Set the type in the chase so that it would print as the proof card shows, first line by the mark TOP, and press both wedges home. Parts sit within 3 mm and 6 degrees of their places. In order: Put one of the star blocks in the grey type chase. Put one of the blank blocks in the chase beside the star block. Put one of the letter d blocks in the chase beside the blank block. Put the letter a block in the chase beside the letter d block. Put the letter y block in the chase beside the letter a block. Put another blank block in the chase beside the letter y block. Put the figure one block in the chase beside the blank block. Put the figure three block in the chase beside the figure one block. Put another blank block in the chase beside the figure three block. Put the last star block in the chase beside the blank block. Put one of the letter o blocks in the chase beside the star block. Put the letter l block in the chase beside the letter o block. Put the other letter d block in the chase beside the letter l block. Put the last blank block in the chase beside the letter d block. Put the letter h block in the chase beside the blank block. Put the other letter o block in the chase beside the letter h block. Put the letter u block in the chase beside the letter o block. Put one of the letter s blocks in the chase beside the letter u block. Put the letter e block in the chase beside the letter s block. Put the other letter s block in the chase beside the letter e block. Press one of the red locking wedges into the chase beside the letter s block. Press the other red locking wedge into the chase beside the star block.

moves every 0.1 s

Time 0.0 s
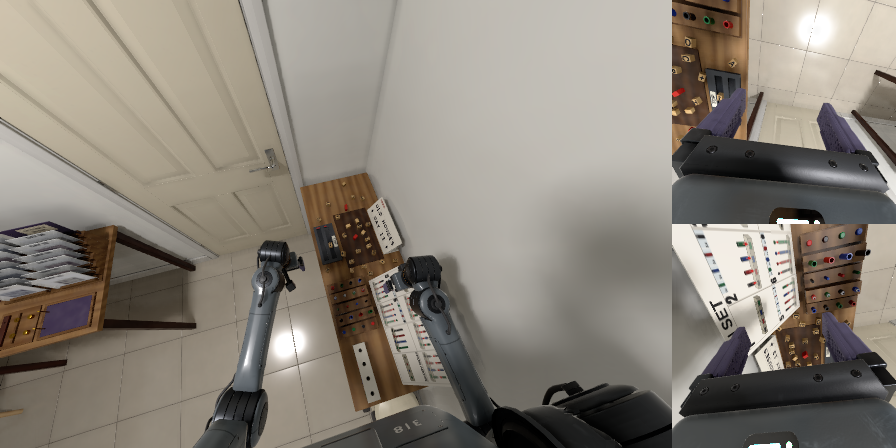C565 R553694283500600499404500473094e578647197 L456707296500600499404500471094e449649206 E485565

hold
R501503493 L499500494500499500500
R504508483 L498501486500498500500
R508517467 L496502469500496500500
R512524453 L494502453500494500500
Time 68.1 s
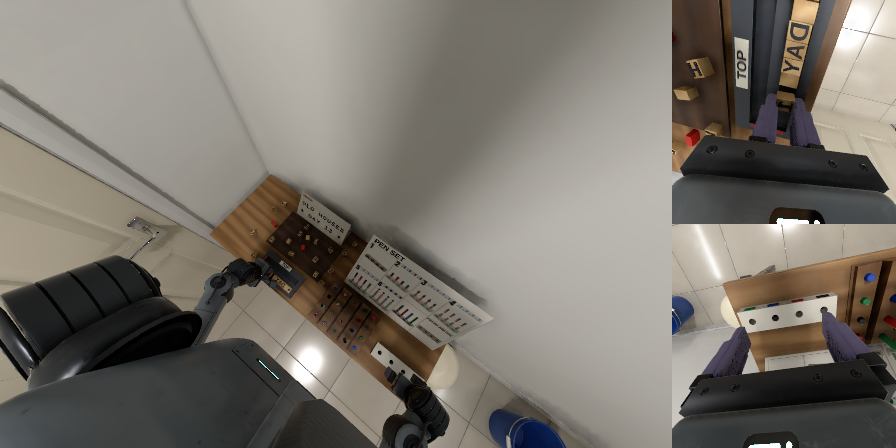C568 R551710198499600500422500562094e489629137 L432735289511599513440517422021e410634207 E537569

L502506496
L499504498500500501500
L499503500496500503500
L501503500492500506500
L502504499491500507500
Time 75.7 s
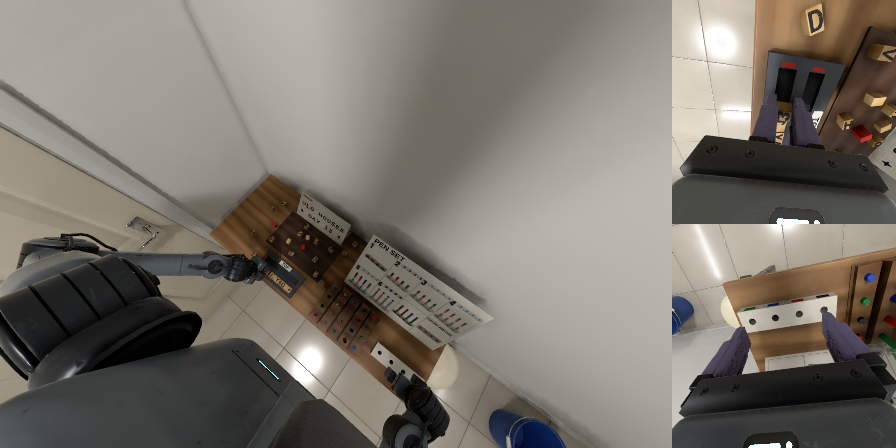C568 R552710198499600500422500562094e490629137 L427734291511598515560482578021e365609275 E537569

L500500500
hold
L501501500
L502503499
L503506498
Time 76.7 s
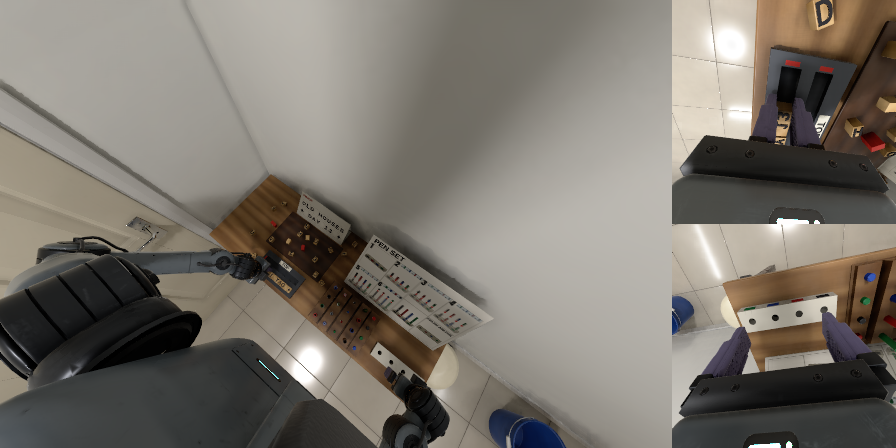C568 R552710198499600500422500562094e489629137 L428737290506600508561490579021e367614274 E537569

L503503498491500507515
L502502498494500504508
L500502500
hold
hold
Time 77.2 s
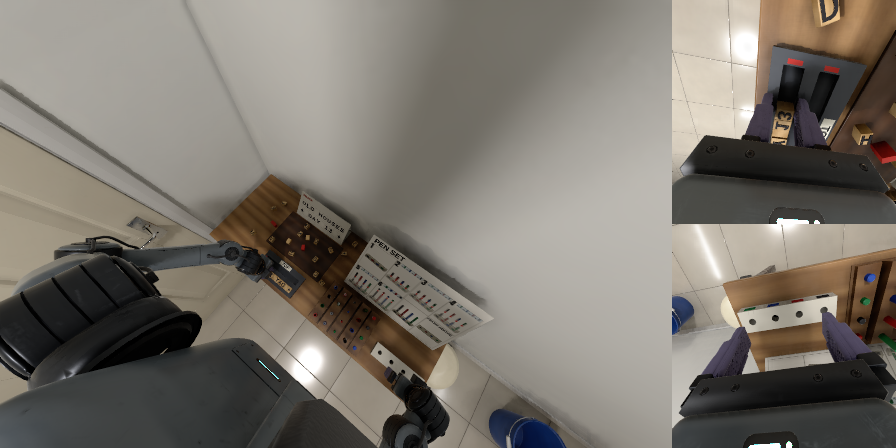C568 R551710198499600500422500562094e490629137 L429738289500600501561499579029e371618276 E537569

L501500501500500500500
hold
hold
hold
L501489501500499500500
L505479505500497500500
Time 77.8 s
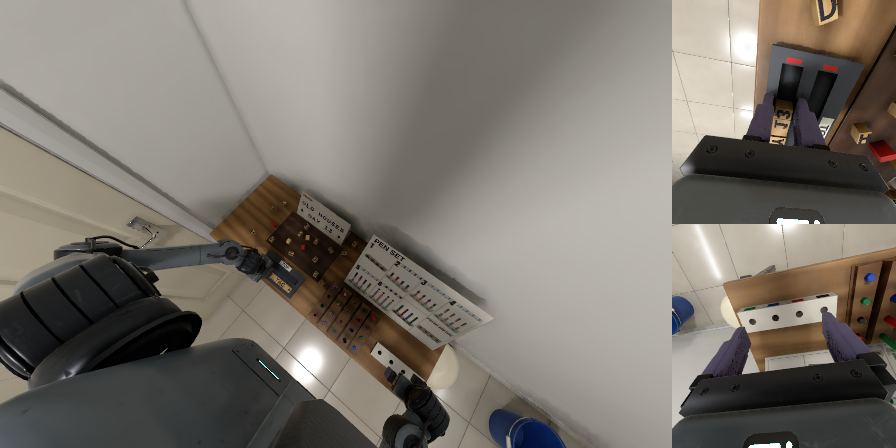C568 R552710198499600500422500562094e489629137 L429736290500600501561499579029e370617276 E537569

L519478517500491500500
L535481529500485500505
L547486538500481500500
L549492543499480501500
L549498544499479500500
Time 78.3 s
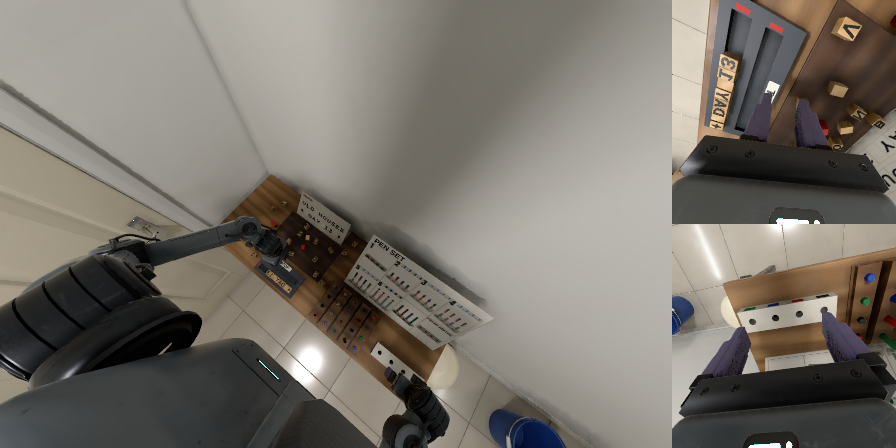C568 R551710198499600500422500562094e490629137 L448728305500600501537499593034e383628279 E537569

L548502543500479500500
L543506539500481500500
L538508535500483500500
L526508525500488500500
L516506515500493500500
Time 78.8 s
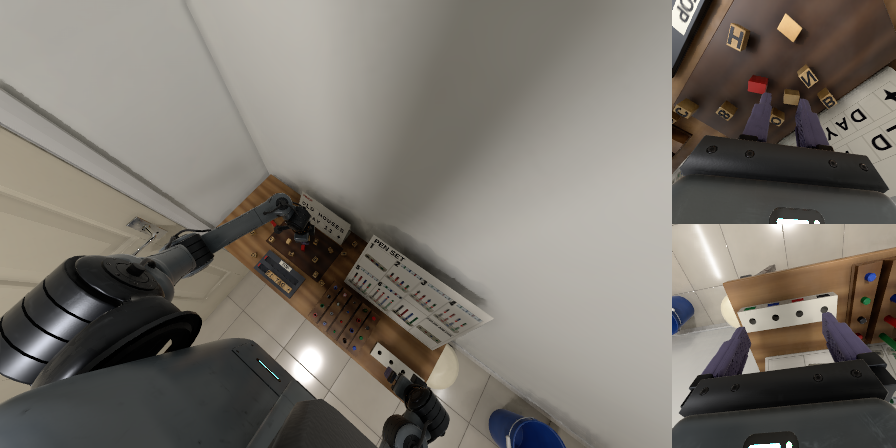C568 R552709198500600500422500562094e490629137 L470731325500600500504500600034e408639286 E537569

L506504506
hold
L500500500501500500500
hold
hold
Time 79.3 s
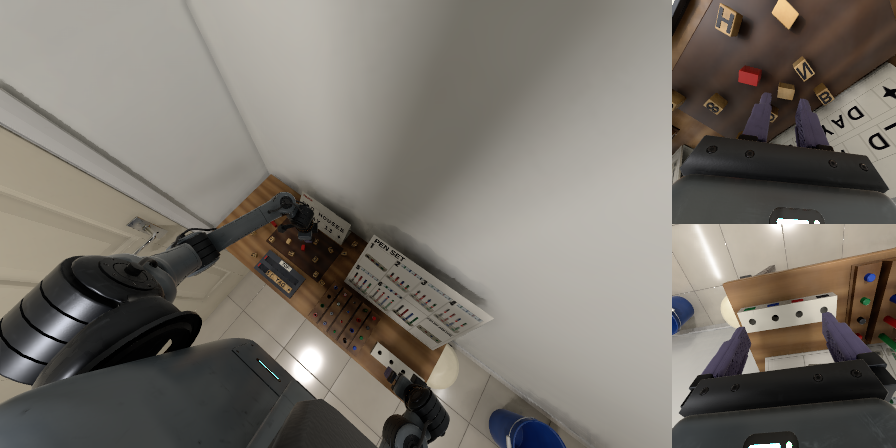C568 R552710198499600500422500562094e489629137 L472731326500600501501499600034e410639286 E537569

L499507501500501500500
L499513501
L500514501500501500500
L500511500
L500506500
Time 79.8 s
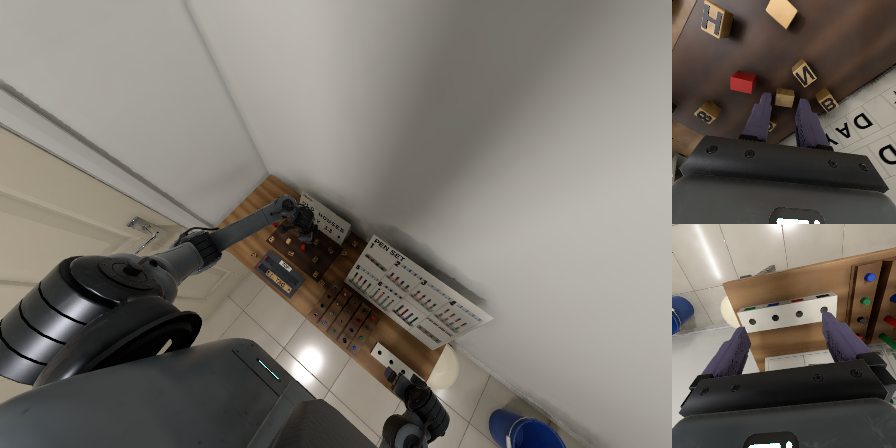C568 R552710198499600500422500562094e489629137 L472737326500600501503499600034e412639287 E537569

L499502500
hold
L500500500500500500479
hold
hold
hold
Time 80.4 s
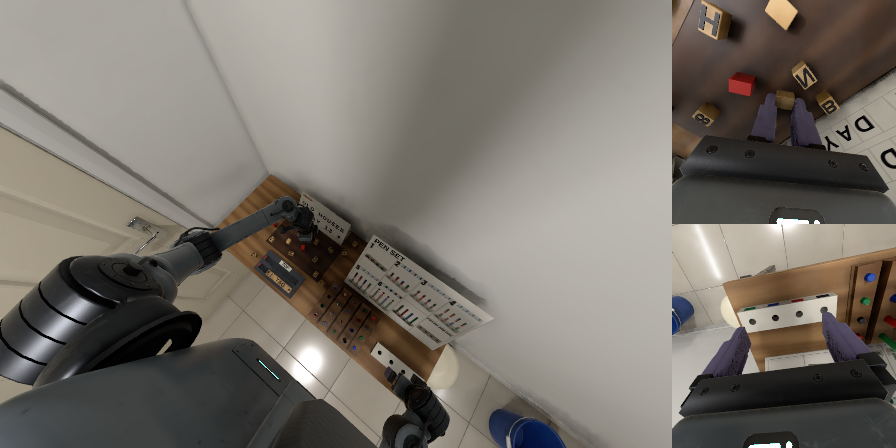C568 R552710198499600500422500562094e489629137 L472738327500600501503499600021e412639287 E537569

hold
hold
L500500500500500500491
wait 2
L500491499
L498481498500497500500
R500500500 L488476492499483500500
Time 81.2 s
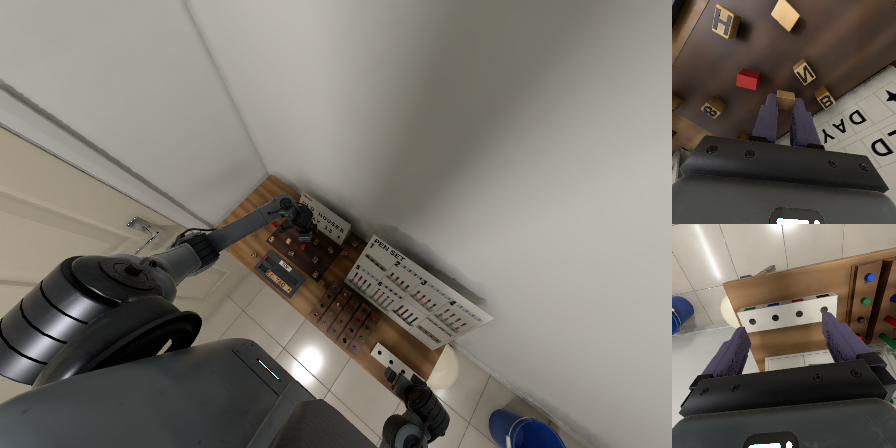C568 R552710198499600500422500562094e489629137 L471732326500600501498499600021e410639286 E537569

L477477484497467500500e486508469
L471484477496457499500
L469491474496453499500
L469495474497451499500
L469497475497451498500
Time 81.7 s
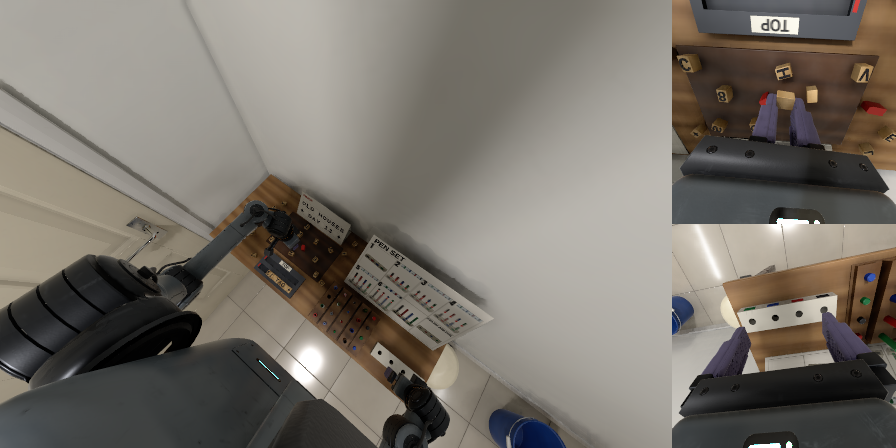C568 R552710198499600500422500562094e489629137 L456725313504600496424506565021e401643265 E537569

L468498476498451497500
L468498477499451497500
L468500477499452497500
L468503477500452496500e501490439
L468506478501452497500
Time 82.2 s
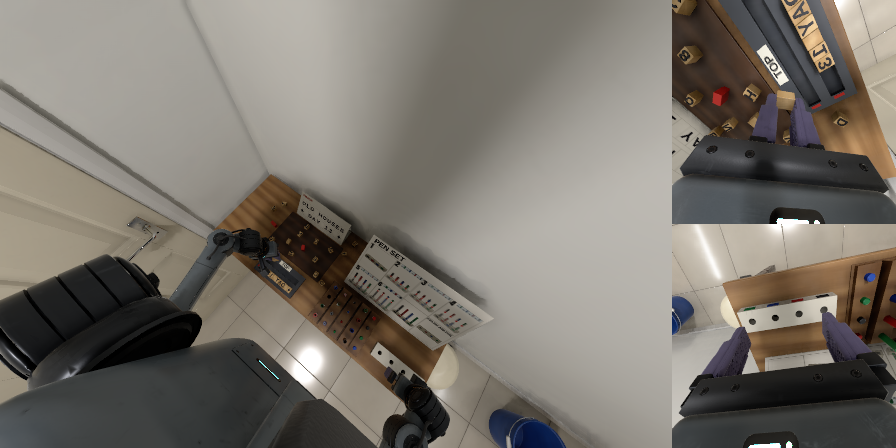C568 R552710198499600500422500562094e489629137 L438725302513599502403513478021e397640234 E537569

L469509477502452497500
L471512480502455497500
L474514484502460498500
L484516492502475500500
L495515497501489500500
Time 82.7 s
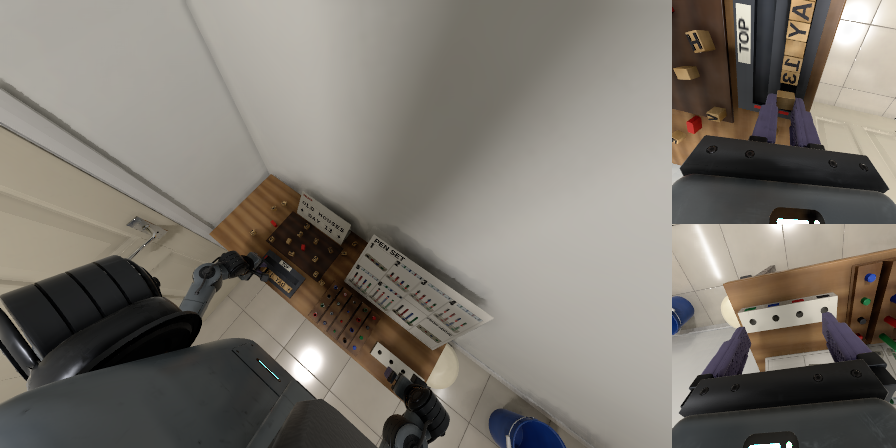C568 R552710198499600500422500562094e489629137 L425732294511599513439517423021e404634211 E537569

L500508501
L501502501
hold
hold
L503504498
L505507496
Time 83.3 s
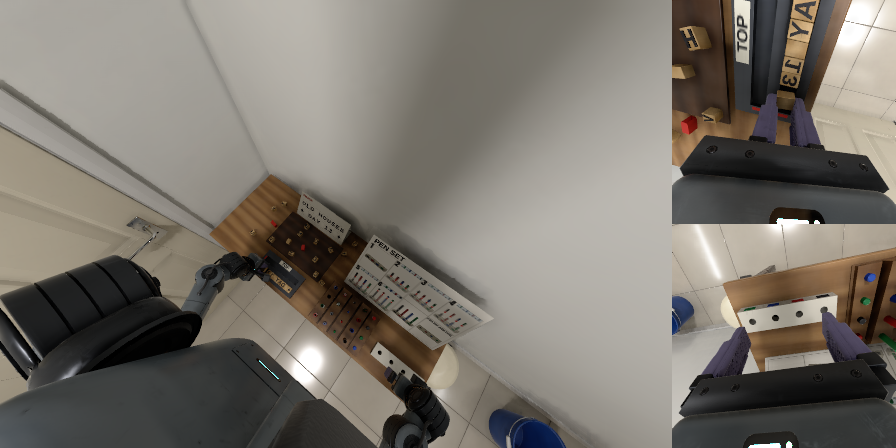C568 R552710198499600500422500562094e489629137 L426734294511599513440517422021e405635212 E537569

L503506496
L500503497500500501500
L499503499497500503500
L500504501493500506500
L501504500491500507500
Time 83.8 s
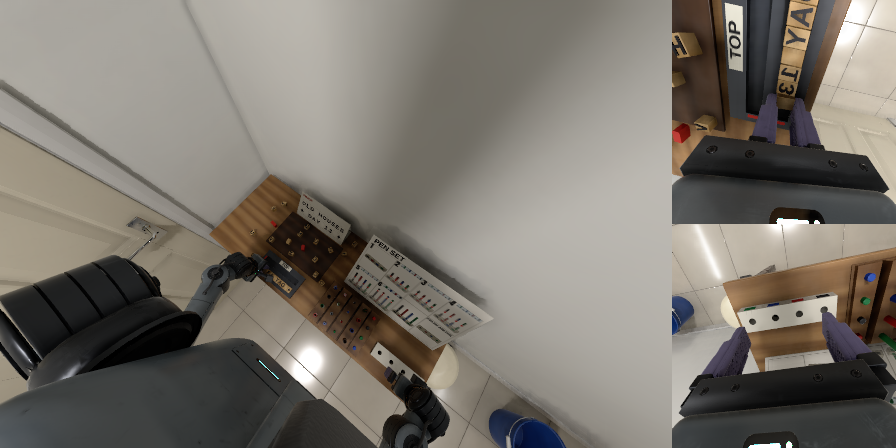C568 R552710198499600500422500562094e489629137 L427737293507599508439510422021e406636214 E537569

L503503499491500506515
L503503499494500504508
L501502500
hold
hold
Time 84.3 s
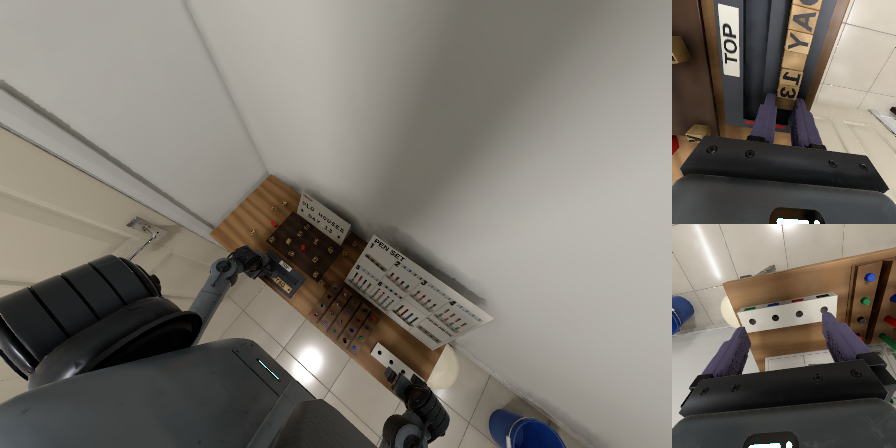C568 R552710198499600500422500562094e489629137 L427738293500600499439500421029e407639218 E537569

hold
hold
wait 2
L502490500500501500500
L507480501500503500500e502498495
L526478506500508500500e501502503
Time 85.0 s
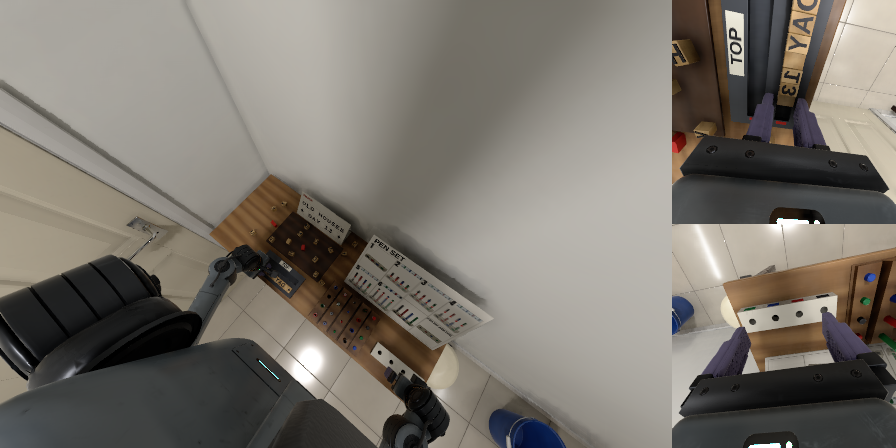C568 R552710198499600500422500562094e489629137 L429734293500600500437500422029e408638216 E537569

L546481512500515500505
L559487515500519500500
L563491514500520500500
L563494513500521500500
L563496514500521500500
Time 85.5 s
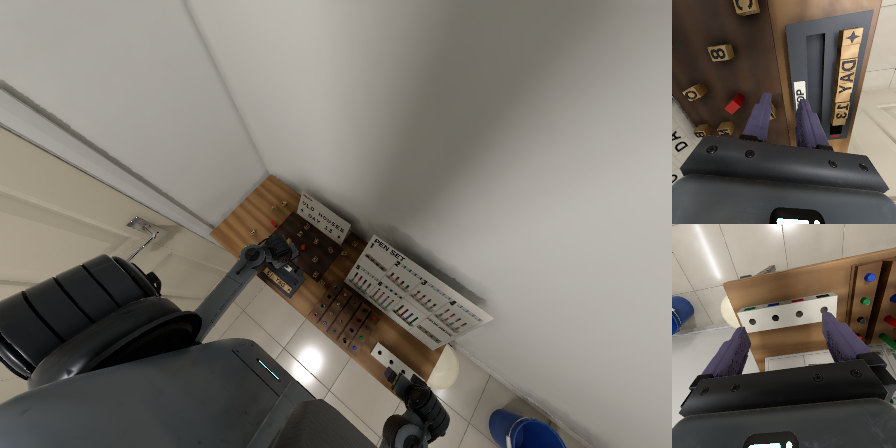C568 R552709198499600500422500562094e490629137 L459727299500600500414500448034e409644231 E537569

L563499514500521500500
L562502515499520500500
L562505515499520500500
L562506515500520499500
L557506514500519499500e535501544
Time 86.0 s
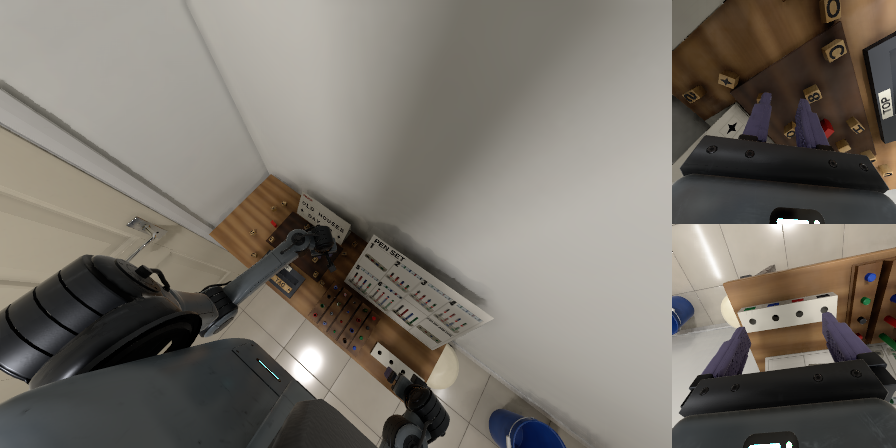C568 R552709198500600500422500562094e490629137 L494728306499600499401499485034e425650255 E537569

L550506512500517499500e535497539
L536506509500512500500
L522506504500507500500
L510504501
L503501500500501499500
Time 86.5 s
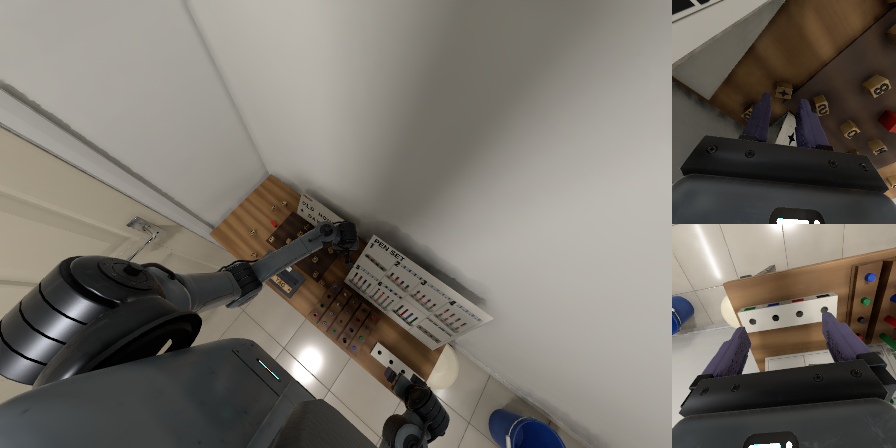C568 R552710198499600500422500562094e489629137 L511732310499600500400499505034e438648268 E537569

hold
hold
L500504500
L500509500
L500513500
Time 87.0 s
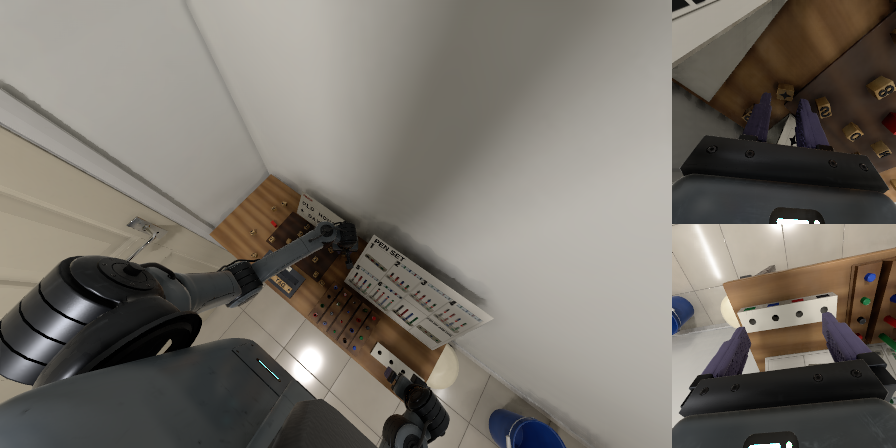C568 R552710198499600500422500562094e489629137 L511734310500600500400500505034e438648268 E537569

L500514500
L500512500
L500508500
L500504500
hold
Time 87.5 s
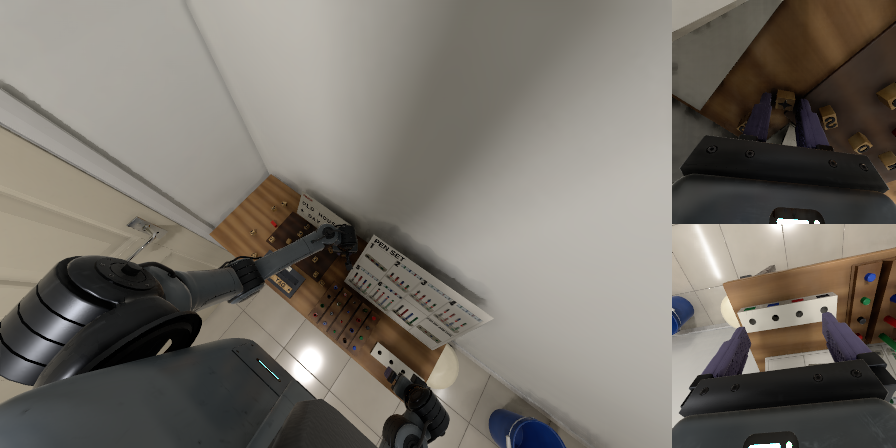C568 R552710198499600500422500562094e489629137 L511739310500600500400500505034e439648270 E537569

L500500500
L500500500500500500479
hold
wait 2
L500501499
hold
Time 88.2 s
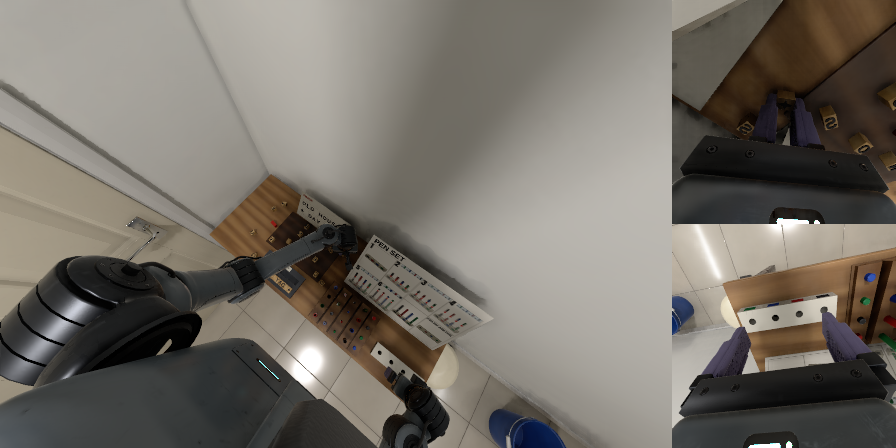C568 R552710198499600500422500562094e489629137 L511739310500600500400500505021e439648270 E537569

L500500500500500500491
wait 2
L500491500
L498480499
L491471497500497500500
L481468495500494499500
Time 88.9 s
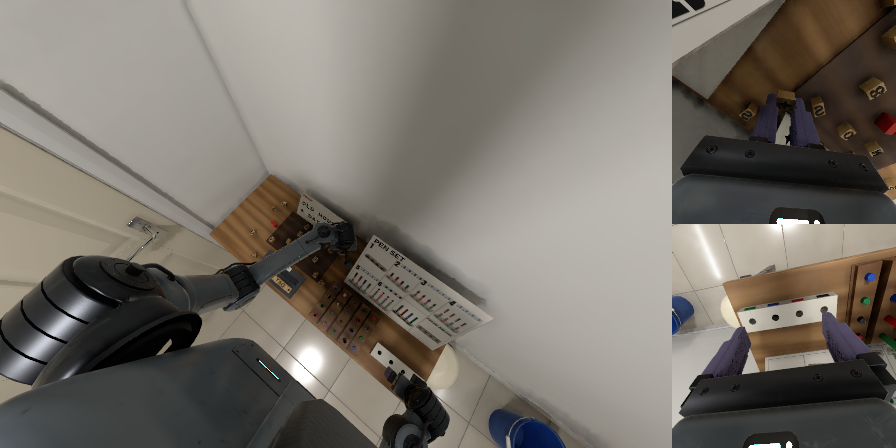C568 R552710198499600500422500562094e489629137 L509729309500600500400500502021e436649266 E537569

L464476492500489498500
L450486490500485498500
L442493488500482497500
L440496488500482497500
L439497488501482497500e469490456
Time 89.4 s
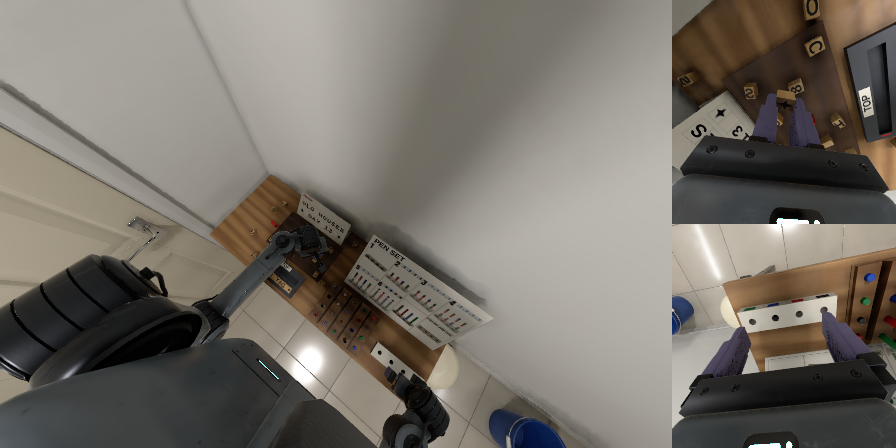C568 R552710198499600500422500562094e489629137 L480723304506600501404506473021e419649243 E537569

L440498489501481497500e474488458
L440500490501481497500e481486458
L441501489501482497500e487484459
L442504490502482498500e490484464
L442507491502482498500e493486469
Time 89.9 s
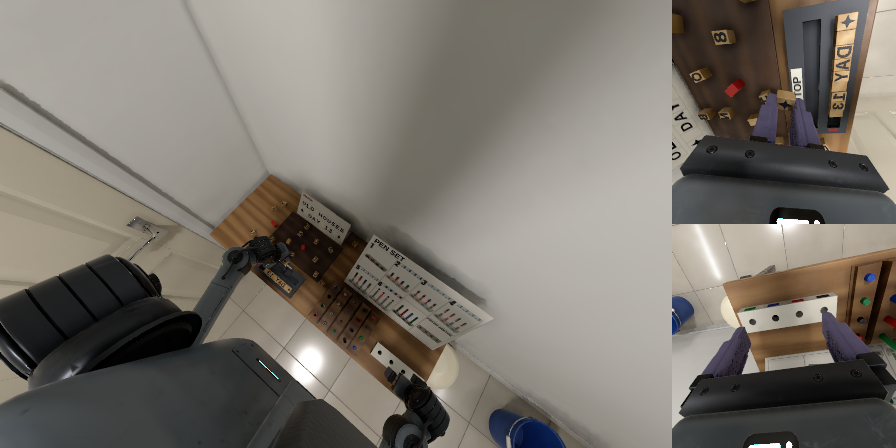C568 R552710198499600500422500562094e489629137 L448724299510599506420512441021e410641221 E537569

L442508491502482498500
L444508490502483498500
L452514493502485498500
L463519497502488499500
L481520500501494500500
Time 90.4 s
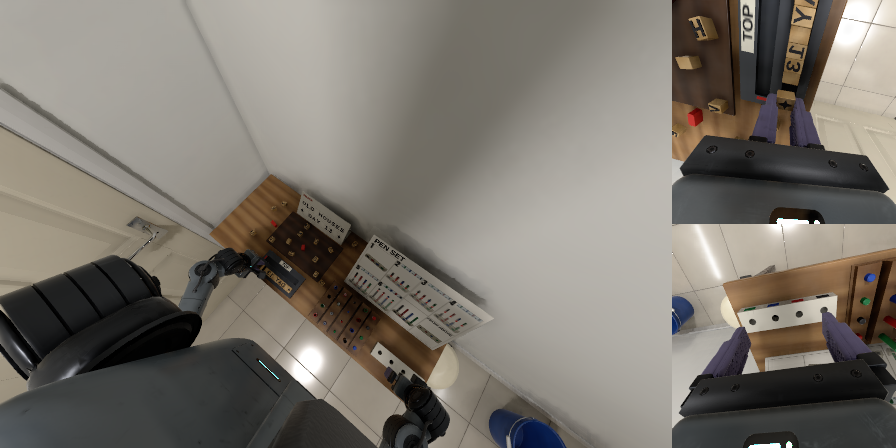C568 R552710198499600500422500562094e489629137 L422731296511599513439517422021e408636212 E537569

L496516502
L502509502
hold
hold
hold
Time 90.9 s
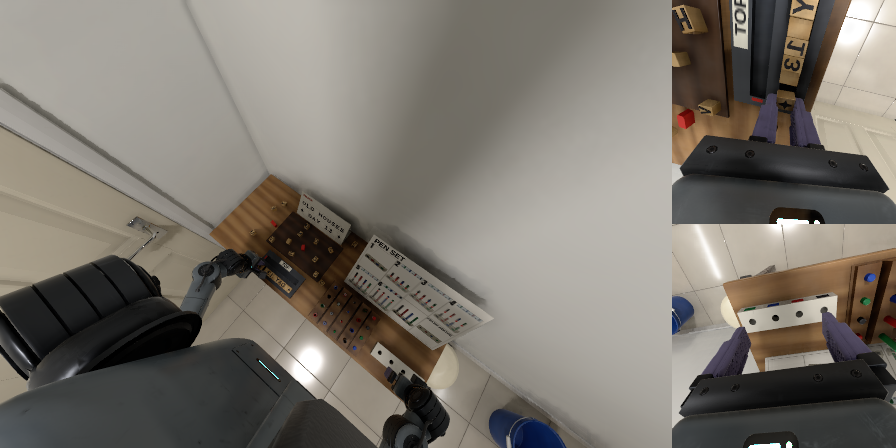C568 R552710198499600500422500562094e489629137 L422734297511599513439517422021e407637213 E537569

L503502498
L505505495
L503505495500499500500
L500503497
L499503500497500503500
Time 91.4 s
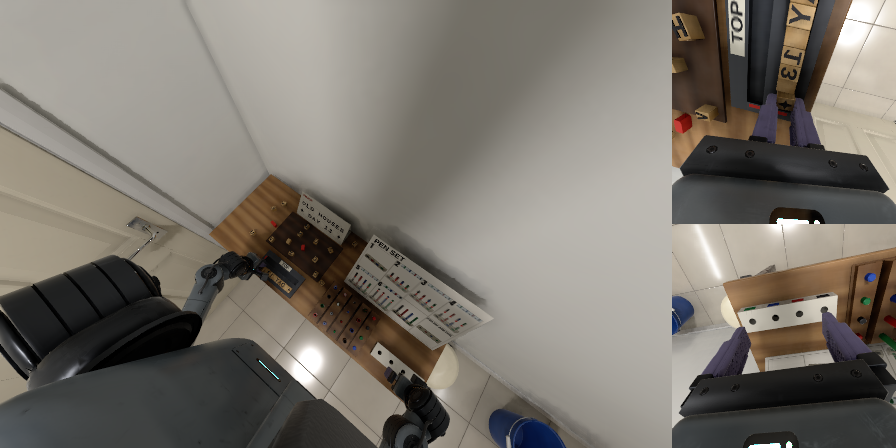C568 R552710198499600500422500562094e489629137 L423736295511599513440517422021e408636212 E537569

L499504501492500506500
L501504500491500507500
L502503499492500506514
L502503499495500504508
hold
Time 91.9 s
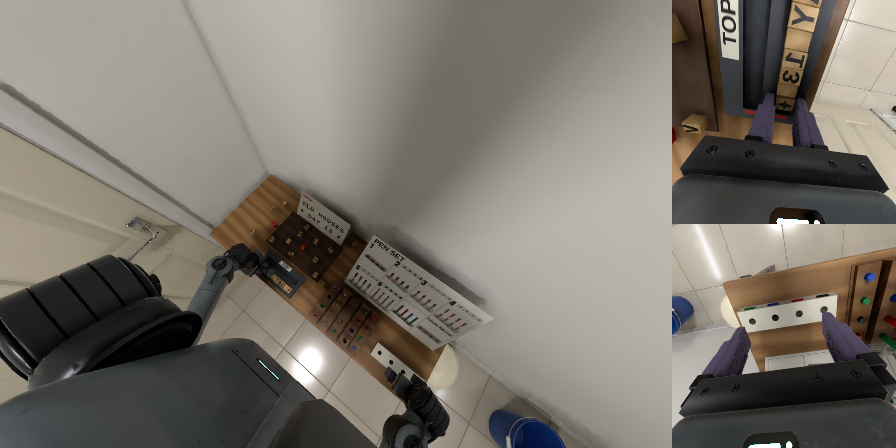C568 R552710198499600500422500562094e489629137 L424738295500600500439500421033e409640218 E537569

L501502499499500500500
hold
hold
hold
hold
hold
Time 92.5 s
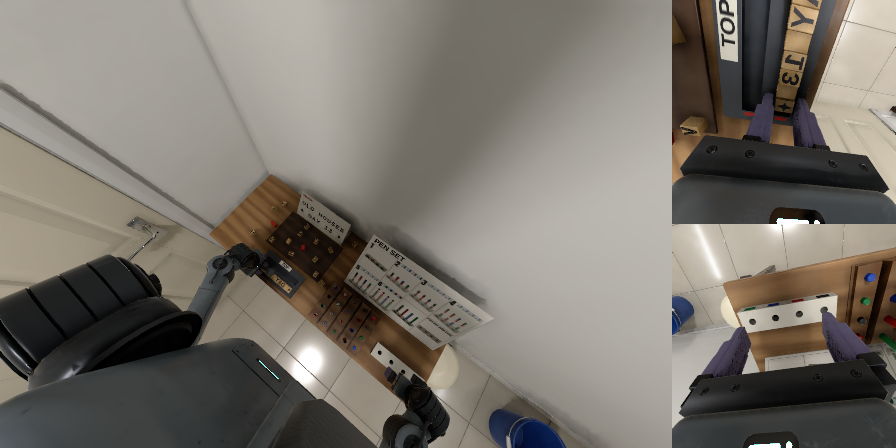C568 R552710198499600500422500562094e489629137 L424738295501600499439500421029e409640219 E537569

L501490501
L505481503
L520478510500498500500
L536479519500496500505
L547484525500495500500
